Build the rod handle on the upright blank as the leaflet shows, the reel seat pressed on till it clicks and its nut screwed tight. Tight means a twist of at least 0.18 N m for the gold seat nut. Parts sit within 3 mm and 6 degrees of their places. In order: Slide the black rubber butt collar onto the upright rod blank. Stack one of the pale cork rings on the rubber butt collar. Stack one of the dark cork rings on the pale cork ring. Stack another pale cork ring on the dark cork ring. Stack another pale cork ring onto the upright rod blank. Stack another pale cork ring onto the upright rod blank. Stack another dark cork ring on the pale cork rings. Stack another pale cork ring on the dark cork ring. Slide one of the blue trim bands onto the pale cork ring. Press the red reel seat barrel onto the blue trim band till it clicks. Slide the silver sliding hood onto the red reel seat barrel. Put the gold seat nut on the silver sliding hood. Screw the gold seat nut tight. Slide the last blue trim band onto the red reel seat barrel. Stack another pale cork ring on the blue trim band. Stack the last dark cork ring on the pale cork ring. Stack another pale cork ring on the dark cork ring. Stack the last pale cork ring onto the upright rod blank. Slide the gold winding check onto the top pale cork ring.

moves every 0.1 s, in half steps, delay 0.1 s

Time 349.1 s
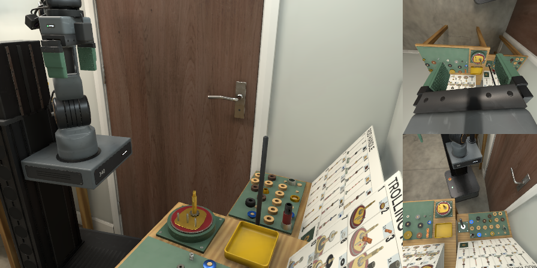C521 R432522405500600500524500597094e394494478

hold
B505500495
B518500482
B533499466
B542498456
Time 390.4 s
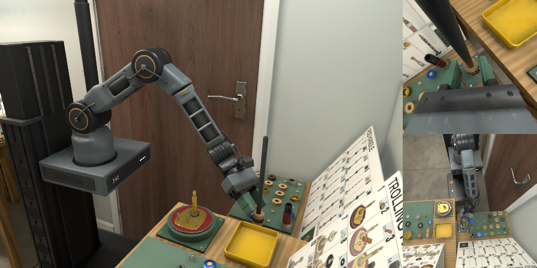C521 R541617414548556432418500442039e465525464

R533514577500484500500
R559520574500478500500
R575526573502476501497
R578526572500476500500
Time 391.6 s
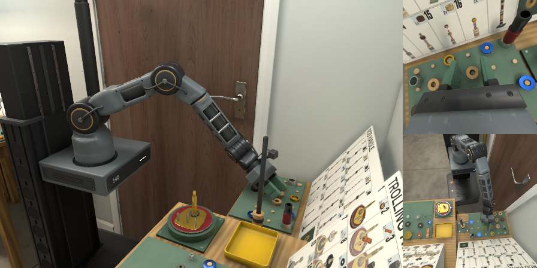C521 R567626447567556451441500419040e475538477

R501502498500494500500
R503508499500488500500
R503514499500482500500
R502520501500480500500
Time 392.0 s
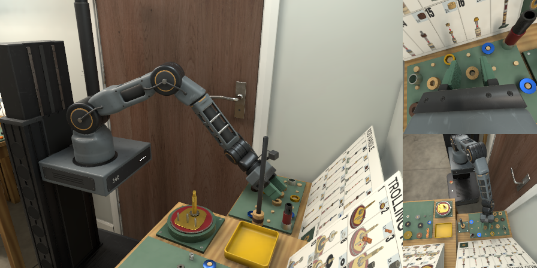C521 R568627447570556455446500416040e475538476

R502526501502486501500
R500528500
R500518500500498500500
hold
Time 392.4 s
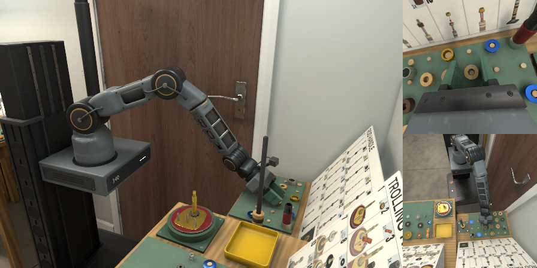C521 R568633447573557461453500412040e476540474

hold
R500498500501500498460
R500500500
R500502500
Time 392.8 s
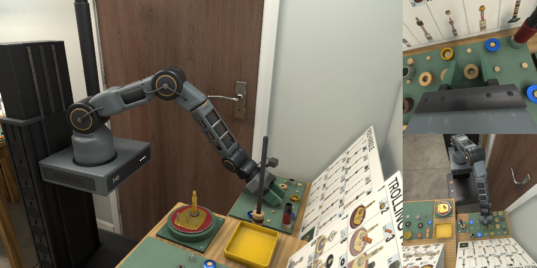C521 R568633447573556462453500412040e476541474

hold
hold
hold
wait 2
R500484500
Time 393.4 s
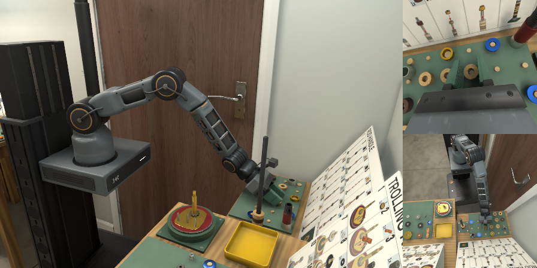C521 R568633447573556461453500412030e476541474

R499462497
R492436489500506500500
R486420479499510502500
R478408473499514502500
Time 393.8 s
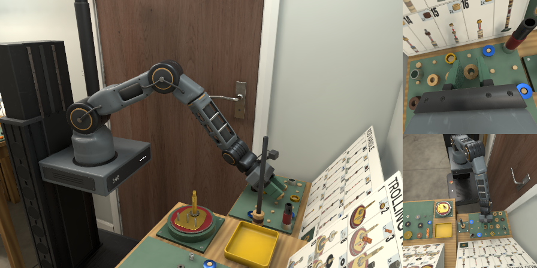C521 R567623445572556460451500413030e474536474

R473406469500516500500
R472408466500518500500
R470408465500518500500
R470408465500518500500
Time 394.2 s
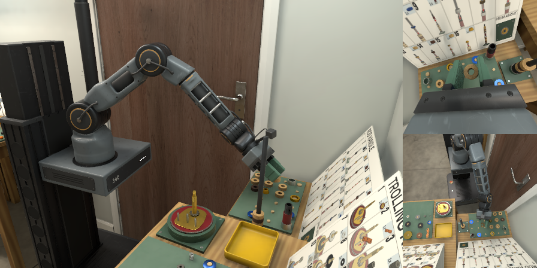C521 R561604439567556452441500419030e465522474

R469406464500518500500
R469406464499518502500
R468404466499518502500
R468402466500518500500
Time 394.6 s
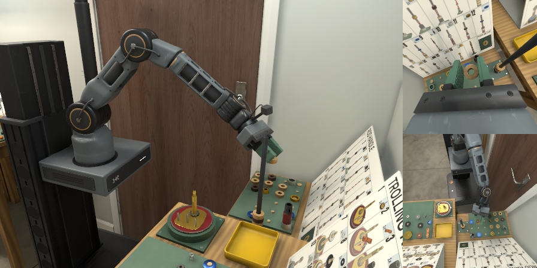C521 R555584431560556443432500427030e455512474

R467402463500518500500
R467406459500518500500
R470416454500518500500
R471434441500516500500
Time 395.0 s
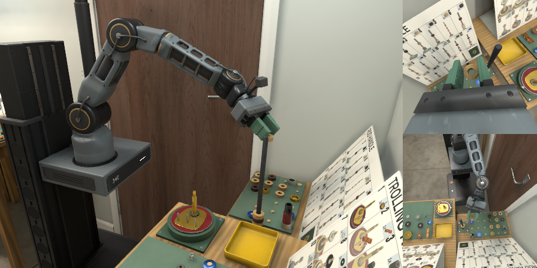C521 R548563423553556436423500437030e446505475

R475456434500512500500
R484480443
R491498460
R496504480
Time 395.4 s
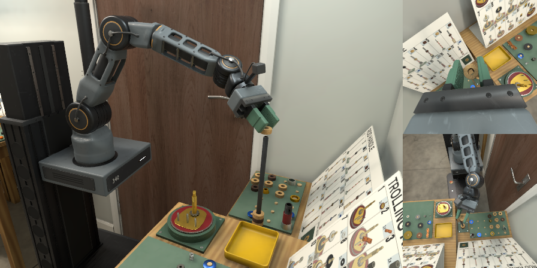C521 R543556411548556433419500442030e442503472

R499502493
hold
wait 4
R502502501
hold
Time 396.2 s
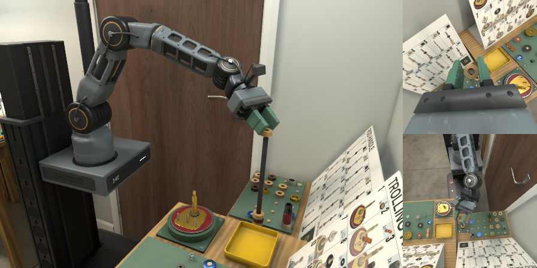C521 R543556410548556433419500442030e443504471

R500500500
hold
R500500500
R501508498
R501516498
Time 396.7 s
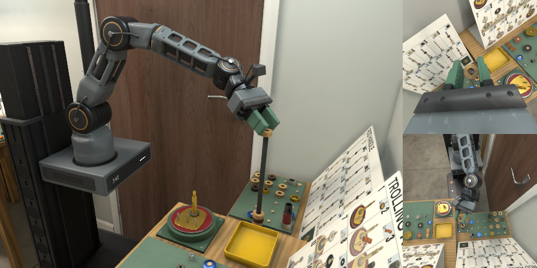C521 R543556410548556433419500442030e443504471

R499528497
R498540499500502500500
R501562498
R501582498
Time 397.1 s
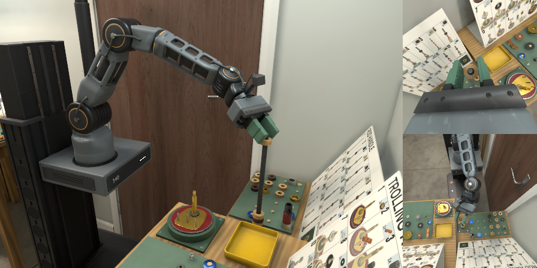C521 R543563409547556432418500443030e444505470

R500594500
R500598500
R500600500
R498600499
